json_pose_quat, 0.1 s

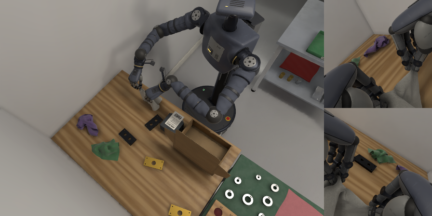R 595 -140 157, 4 26 -97, 89 43 15, 0, tips 17 40 125, 21 52 126, 4 47 125, -13 47 121, -28 49 109. L 573 -46 156, 14 -21 -97, -97 16 -18, 0, tips 16 -40 125, 21 -53 126, 4 -50 125, -13 -47 122, -28 -49 109. Base. Camera 817 621 1386, -20 -40 -89, -85 52 -5
{"right": {"position": [0.595, -0.140, 0.157], "rotation": [0.050, -0.520, -0.844, -0.121], "gripper": 0.000, "thumb": [0.017, 0.040, 0.125], "index": [0.021, 0.052, 0.126], "middle": [0.004, 0.047, 0.125], "ring": [-0.013, 0.047, 0.121], "little": [-0.028, 0.049, 0.109]}, "left": {"position": [0.573, -0.046, 0.156], "rotation": [0.014, 0.634, -0.763, 0.128], "gripper": 0.000, "thumb": [0.016, -0.040, 0.125], "index": [0.021, -0.053, 0.126], "middle": [0.004, -0.050, 0.125], "ring": [-0.013, -0.047, 0.122], "little": [-0.028, -0.049, 0.109]}, "base": [0.000, 0.000, 0.000]}

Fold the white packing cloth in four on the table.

{"right": {"position": [0.610, -0.137, 0.136], "thumb": [0.017, 0.056, 0.119], "index": [0.020, 0.041, 0.122], "middle": [0.004, 0.043, 0.123], "little": [-0.028, 0.050, 0.109]}, "left": {"position": [0.588, -0.042, 0.137], "gripper": 0.001, "thumb": [0.018, -0.070, 0.112], "index": [0.019, -0.033, 0.118], "middle": [0.005, -0.042, 0.121]}}
